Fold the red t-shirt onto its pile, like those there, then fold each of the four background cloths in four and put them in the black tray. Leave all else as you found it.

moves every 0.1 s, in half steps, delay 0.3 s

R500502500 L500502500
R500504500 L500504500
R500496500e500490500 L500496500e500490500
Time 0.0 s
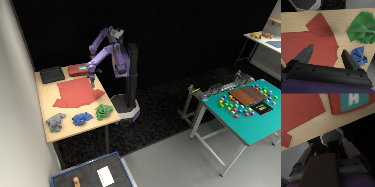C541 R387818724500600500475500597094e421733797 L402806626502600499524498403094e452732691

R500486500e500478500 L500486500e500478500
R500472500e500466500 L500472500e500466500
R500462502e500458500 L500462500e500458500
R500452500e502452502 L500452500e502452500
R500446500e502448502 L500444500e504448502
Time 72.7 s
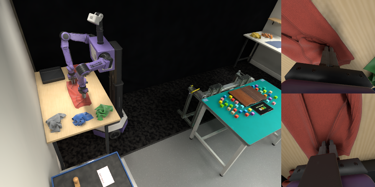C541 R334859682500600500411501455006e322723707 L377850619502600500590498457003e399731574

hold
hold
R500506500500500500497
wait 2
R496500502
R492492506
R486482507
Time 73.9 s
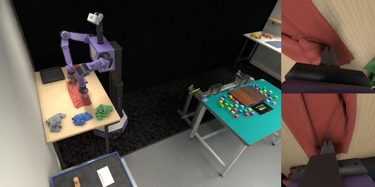C541 R332856683500600500411500455003e321720710 L377850619502600500590498457003e399731574

R473490517
R469492518e486494543
R469492520
R473496519
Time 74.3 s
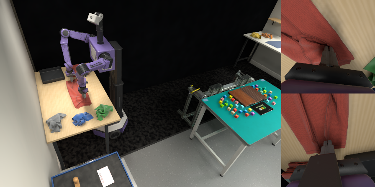C541 R327852685500600500411500455003e320717716 L377850619502600500590498457003e399731574

R479498515
R488502507
hold
hold
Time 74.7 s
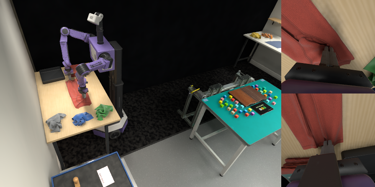C541 R323850689501600500411501455003e318716723 L377850619502600500590498457003e399731574

hold
hold
R500516504498500506500
R504526506496500510500 L502506500
R508534506493500514500e517502449 L502508500
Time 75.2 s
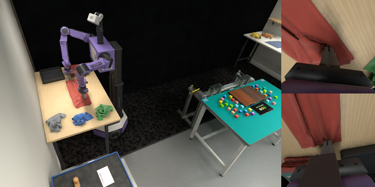C541 R322850689500600500411501455003e318716723 L377850619502600500590498457003e399731574

R512534505493498512500e510510460
R514534507493498512500e490524498 L502510500
R512530507491500512500e477534525
R506522504e476528533
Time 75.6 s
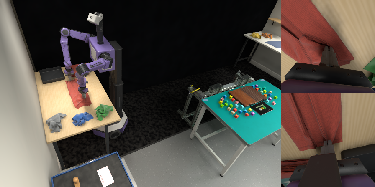C541 R322854690494600497411493455003e320717716 L377850619502600500590498457003e399731574

Re487516521 L500506502
R500508498498500502500
hold
hold
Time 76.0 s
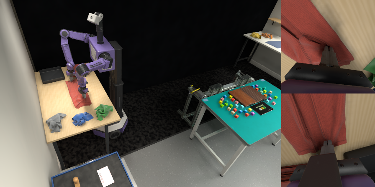C541 R324857691489599494411487455003e317721719 L377851619502600500590498457003e399731574

hold
R500506502500500500517 L500506502500502500516
hold
L500506500
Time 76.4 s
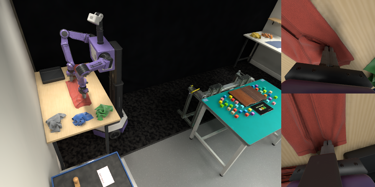C541 R324857690488599493412487455003e317722720 L377851619502600500590498457003e399732574

hold
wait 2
R500496500502500498500 L500498500
R500488500502502496500 L500488500
R502476500502502494500 L500478500500502500500
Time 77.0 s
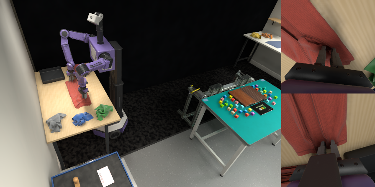C541 R324857690488599493412487455020e317722720 L377851619502600500590498456019e399731574

R504470502504504492500 L500472500500504500500
R506466506504506490500e548442452 L500470498500508500500
R508468508504510490500 L500470496500510500500
R508470508502516492500 L500472492500512500500
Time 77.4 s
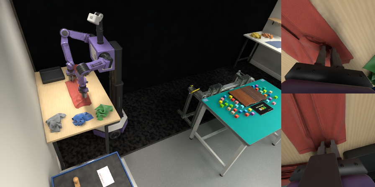C541 R324854690491599495411489456020e320716717 L377847619502600500590498456019e401728574

R508472508502520494500 L500474492500512500500
R510474508502524494500 L498476490500514500500
R511478511502528494500 L498476490500516500500
R513480513502534494500 L497478486500518500500
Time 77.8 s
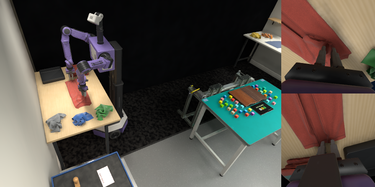C541 R325847692496600497408495462020e327707711 L377841618502600500587498450019e403722574

R511484513502538494500 L495482484500520500500
R511486511502538496500 L495488482500522500500
R511492511502536496500 L495494484500520500500
R509496510502530498500 L495498486500516500500
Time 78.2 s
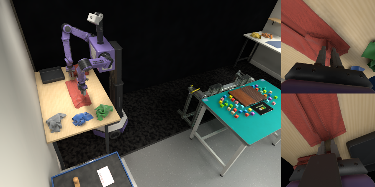C541 R327842693499600499402499480020e328703716 L376836616502600500581499442019e407717574

R508500508500524500500 L495502490500512500500
R506504506500516500500 L496504494500508500500
hold
hold
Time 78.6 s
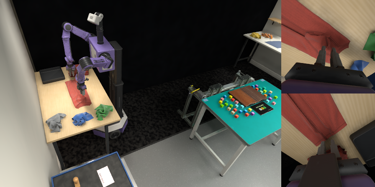C541 R329839694500600500400500500020e329701716 L375834614502600500574499433019e408714574

hold
B500500501
B500500510
B500500526
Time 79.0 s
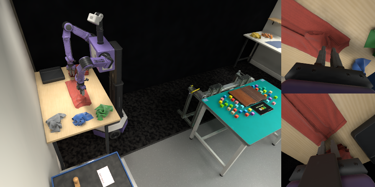C541 R330839695500600500400500506020e330701715 L375834613502600500572499431019e408714574

R500504498 L502506498 B500500544
B500500557
R502504496 B500500563
L502506498 B500500561
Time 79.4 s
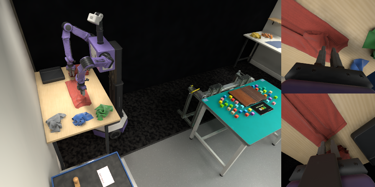C541 R330839690501600500400501501020e329701709 L379834611502600500576499435019e417714573

R500506500 L502506500 B500500553
L500506502 B500500540
B500500523
hold
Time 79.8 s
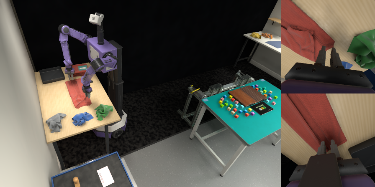C541 R333839672500600500402500482020e328701691 L395834603502600501586499450019e439714573

R498506504 L496506502
hold
R500506502
hold
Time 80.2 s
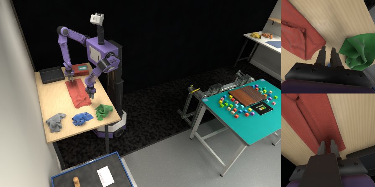C541 R334839666500600500403500477020e328701687 L401834602501600501589499455019e444714574

hold
R500502500e487500513 L500502500
Re464508532
Re443520553
